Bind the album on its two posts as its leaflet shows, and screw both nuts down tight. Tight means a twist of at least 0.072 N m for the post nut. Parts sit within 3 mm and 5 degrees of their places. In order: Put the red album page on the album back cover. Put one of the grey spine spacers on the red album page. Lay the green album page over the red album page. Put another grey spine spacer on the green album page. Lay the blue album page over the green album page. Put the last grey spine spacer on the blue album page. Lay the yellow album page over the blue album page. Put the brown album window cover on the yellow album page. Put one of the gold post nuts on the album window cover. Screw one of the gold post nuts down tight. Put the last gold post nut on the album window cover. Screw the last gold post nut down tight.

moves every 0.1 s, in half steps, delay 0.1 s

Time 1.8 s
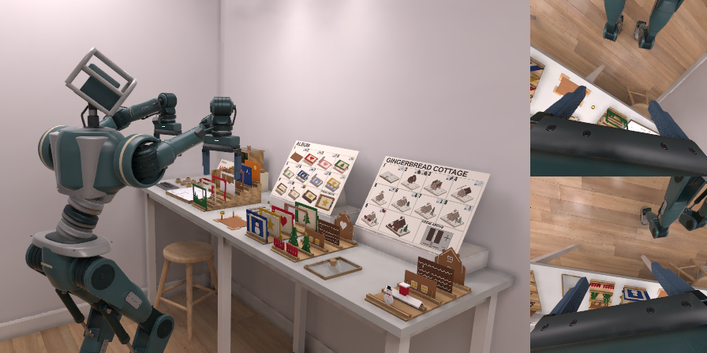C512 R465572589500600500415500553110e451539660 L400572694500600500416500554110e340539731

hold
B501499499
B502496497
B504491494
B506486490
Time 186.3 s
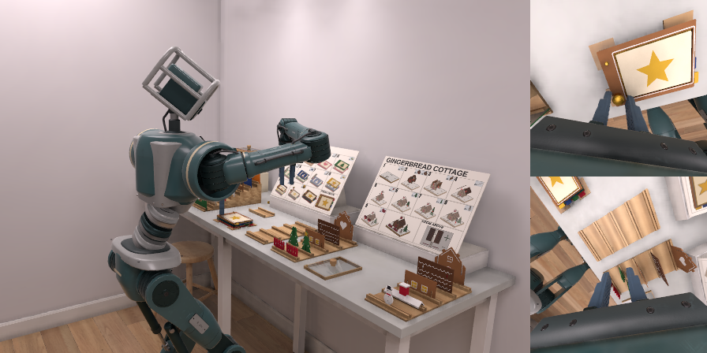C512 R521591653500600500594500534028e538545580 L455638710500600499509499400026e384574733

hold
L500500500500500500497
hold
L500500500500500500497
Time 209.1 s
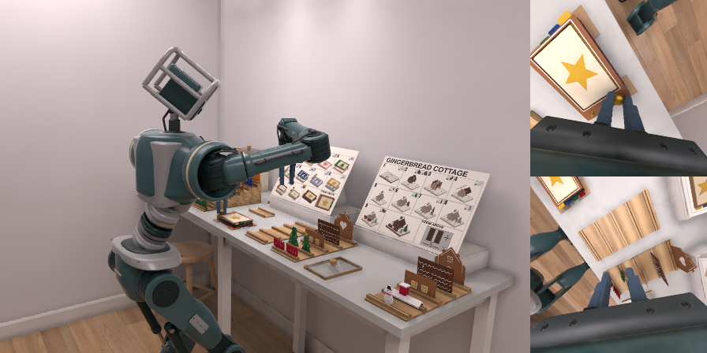C512 R521591653500600500594500534028e538545580 L454638710499600499404499529018e383584731

L500500500498580500500
L500500500498578500500
L500500500500578500500
L500500500500580498500
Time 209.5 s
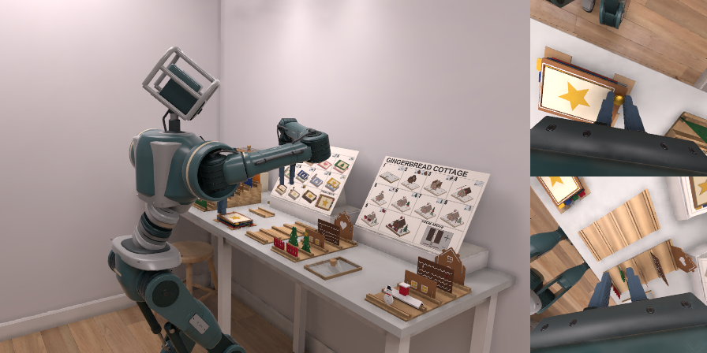C512 R521591653500600500594500534028e538545580 L454638711498600500443499582018e384583732

L500500500500580498500
L500500500500566500500
L500500500500536500500
hold
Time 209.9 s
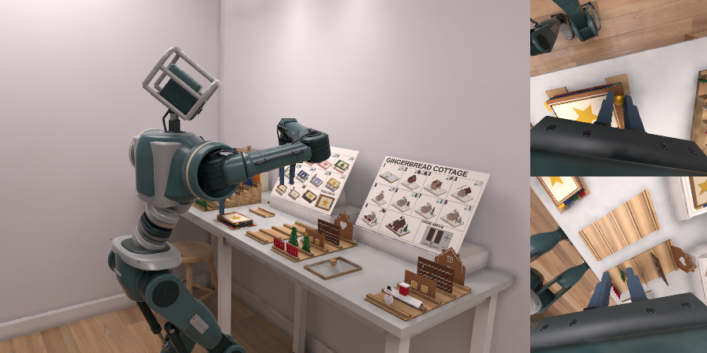C512 R521591653500600500594500534028e538545580 L455638711499600500491500600018e383582732

hold
L500500500500500500511
hold
hold
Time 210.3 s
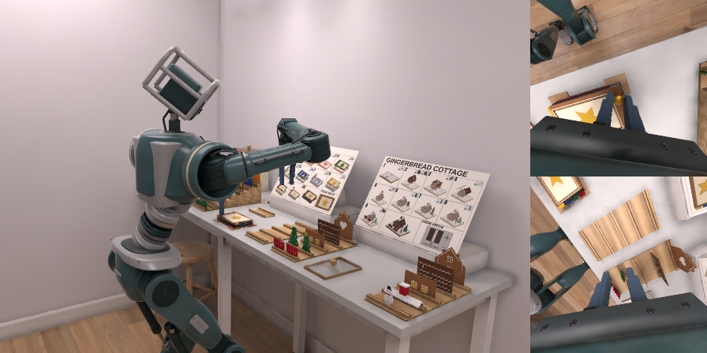C512 R521591653500600500594500534028e538545580 L455638711499600500493500600028e383582732

hold
hold
L500500500500482500500
L500500500500436500500
L500500500500396500500
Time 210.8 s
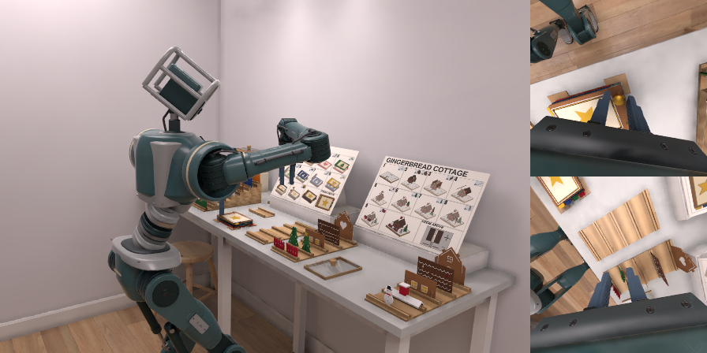C512 R521591653500600500594500534028e538545580 L454638711499600500482500598029e383582732

L500500500500382500500
L500500500500382500500
L500500500500380500500
L500500500500380500500
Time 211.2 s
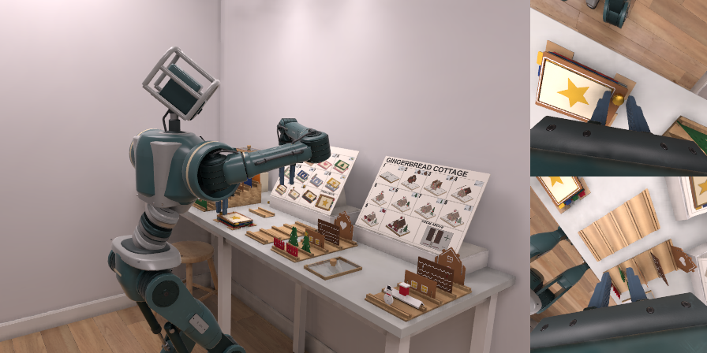C512 R521591653500600500594500534028e538545580 L454638711499600500413500549029e383584731

L500500500500382500500
L502500500500382500500
L500500500500382500500
L500500500500382502500
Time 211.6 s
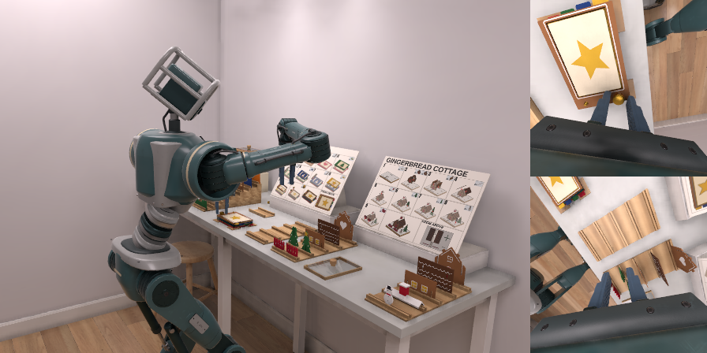C512 R521591653500600500594500534028e538545580 L455638710500600499407499462029e383586730

L500500500500380500500
L500500500500380500500
L500500500500382500500
L500500500500402500500
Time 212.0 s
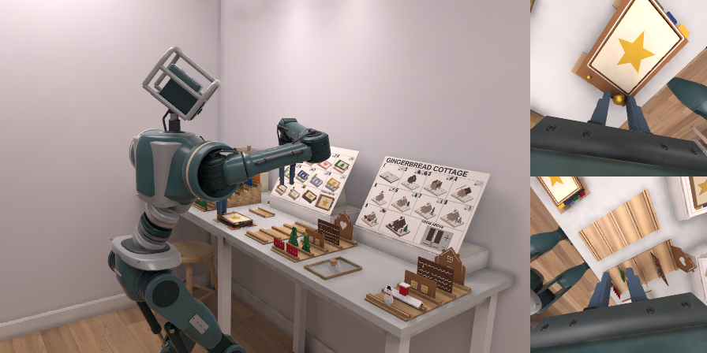C512 R521591653500600500594500534028e538545580 L455638710500600499472499404029e382589730

L500500498500446500500
hold
L502500500
hold
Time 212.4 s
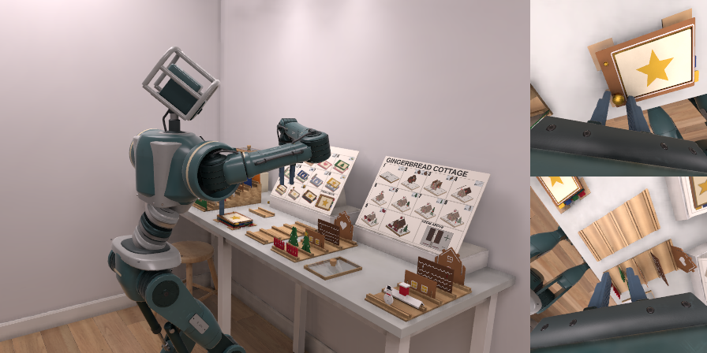C512 R521591653500600500594500534028e538545580 L455638710501600499507499400029e382589729

L500500500500500500500
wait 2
L500500500500500500497
hold
L500500500500500500497
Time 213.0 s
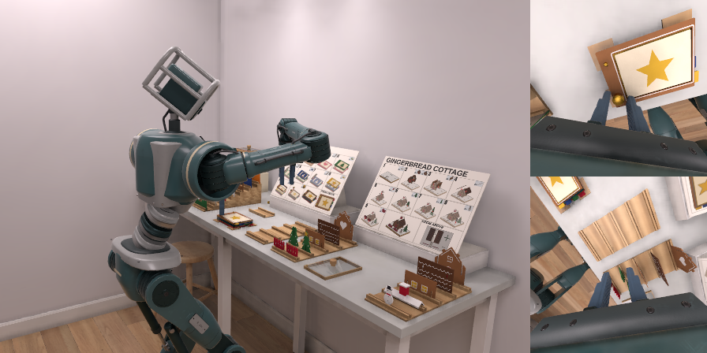C512 R521591653500600500594500534028e538545580 L455638710501600499507499400026e382589729

L500500500500500500497
L500500500500500500497
L500500500500500500497
L500500500500500500497
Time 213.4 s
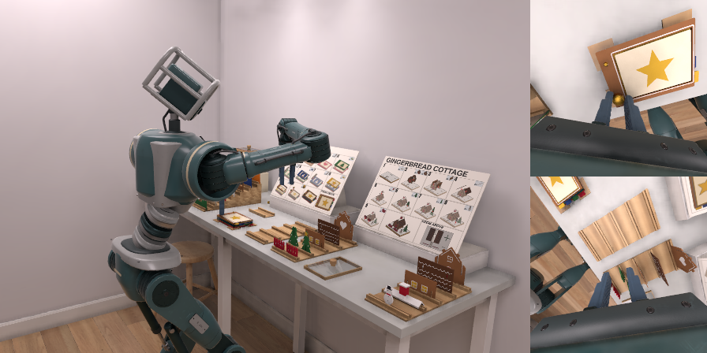C512 R521591653500600500594500534028e538545580 L455638710501600499507499400021e382589729

L500500500500500500497
L500500500500500500497
hold
L500500500500500500497
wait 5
L500500500500512500500
L500500500500544500500
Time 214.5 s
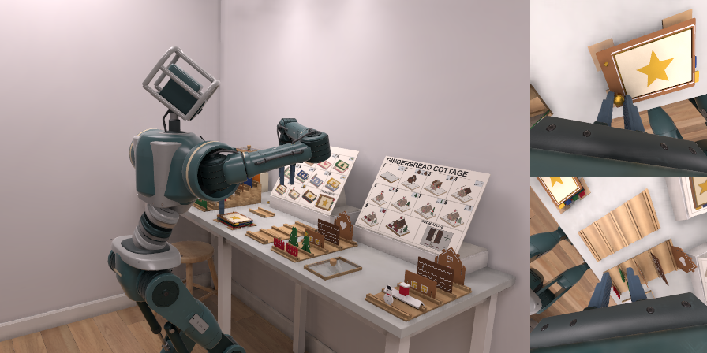C512 R521591653500600500594500534028e538545580 L455638710501600499506499400018e382589729

L500500500500568500500
L500500500500578500500
L500500500500578500500
L500500500500578500500
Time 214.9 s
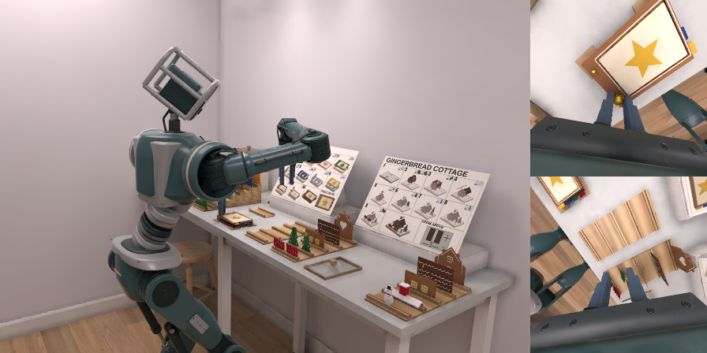C512 R521591653500600500594500534028e538545580 L455638710500600499457499410018e382588730

L500500500500578500500
L500500500500580500500
L500500500500580500500
L500500500500580500500
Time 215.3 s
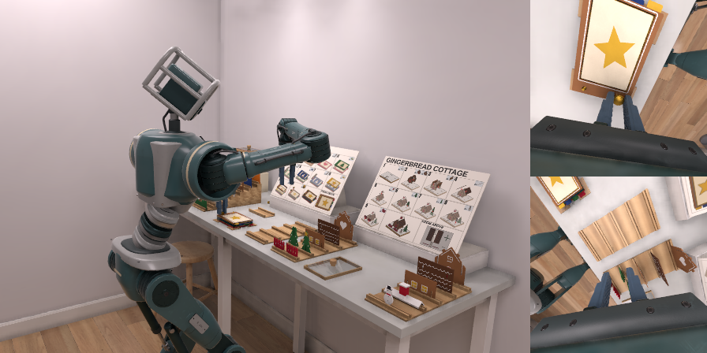C512 R521591653500600500594500534028e538545580 L455638710499600499418499443018e383587730

L500500500500578500500
L500500500500578500500
L500500500500578500500
L500500500500580500500
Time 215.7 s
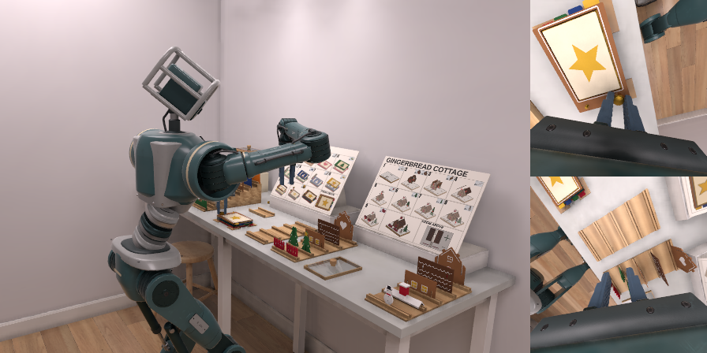C512 R521591653500600500594500534028e538545580 L454638710499600499400499507018e383586731

L500500500500580500500
L500500500498578500500
L500500500498578500500
L500500500500578500500
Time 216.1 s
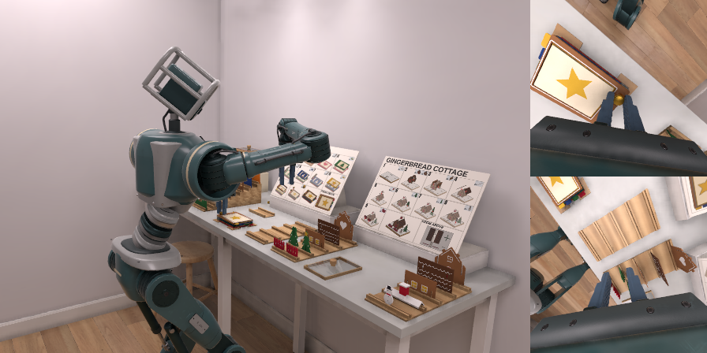C512 R521591653500600500594500534028e538545580 L454638711499600499421499562018e383585731

L500500500500580500500
L500500500500580500500
L500500500500578500500
L500500500500566500500
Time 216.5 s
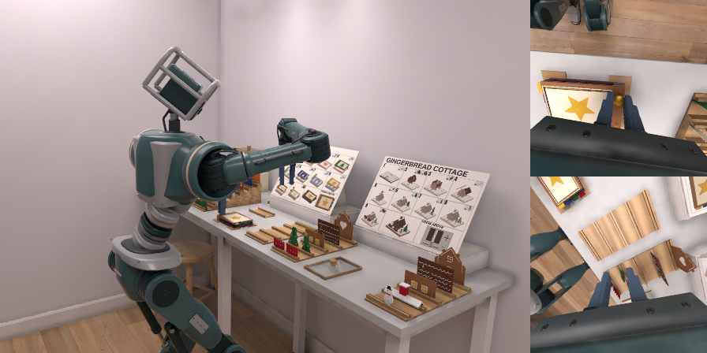C512 R521591653500600500594500534028e538545580 L454638711499600500470499595018e383584731

L500500500500536500500
hold
hold
L500500500500500500511
